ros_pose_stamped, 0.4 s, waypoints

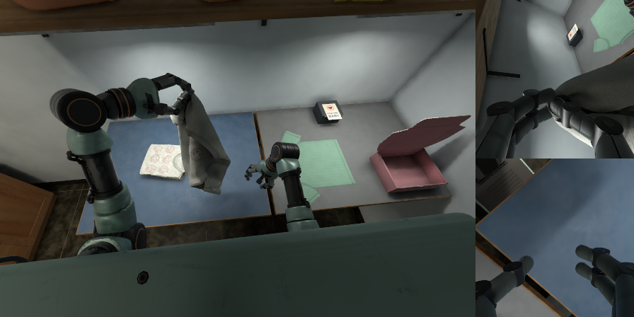R 418 -118 886, 0 32 -95, 65 72 25, 50, tips 0 -34 145, 12 33 146, -12 33 146. L 528 88 1281, 58 -70 -42, -41 19 -89, 0, tips 0 4 142, 12 -7 145, -12 -7 145. Base. Camera 123 -5 1630, 48 -5 -87, -11 -99 0
right_pose: {position: {x: 0.4175, y: -0.1175, z: 0.8859}, orientation: {x: -0.341, y: -0.926, z: -0.153, w: 0.056}}
right_gripper: {position: 0.0497}
right_thumb: {thumb_x: 0.0000, thumb_y: -0.0341, thumb_z: 0.1454}
right_index: {index_x: 0.0115, index_y: 0.0328, index_z: 0.1464}
right_middle: {middle_x: -0.0115, middle_y: 0.0328, middle_z: 0.1464}
left_pose: {position: {x: 0.5280, y: 0.0876, z: 1.2812}, orientation: {x: -0.360, y: 0.761, z: -0.524, w: 0.130}}
left_gripper: {position: 0.0000}
left_thumb: {thumb_x: 0.0000, thumb_y: 0.0035, thumb_z: 0.1419}
left_index: {index_x: 0.0115, index_y: -0.0074, index_z: 0.1449}
left_middle: {middle_x: -0.0115, middle_y: -0.0075, middle_z: 0.1447}
base: {forward: 0.0000, left: 0.0000, turn_left: 0.000}

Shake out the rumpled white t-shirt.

right_pose: {position: {x: 0.4133, y: -0.1191, z: 0.8879}, orientation: {x: -0.337, y: -0.928, z: -0.152, w: 0.053}}
right_gripper: {position: 0.0507}
right_thumb: {thumb_x: 0.0000, thumb_y: -0.0340, thumb_z: 0.1454}
right_index: {index_x: 0.0115, index_y: 0.0331, index_z: 0.1465}
right_middle: {middle_x: -0.0115, middle_y: 0.0331, middle_z: 0.1465}
left_pose: {position: {x: 0.4514, y: 0.0859, z: 1.1692}, orientation: {x: -0.417, y: 0.800, z: -0.428, w: 0.048}}
left_thumb: {thumb_x: 0.0000, thumb_y: -0.0127, thumb_z: 0.1325}
left_index: {index_x: 0.0115, index_y: 0.0078, index_z: 0.1376}
left_middle: {middle_x: -0.0115, middle_y: 0.0066, middle_z: 0.1375}
base: {forward: 0.0003, left: 0.0001, turn_left: -0.001}
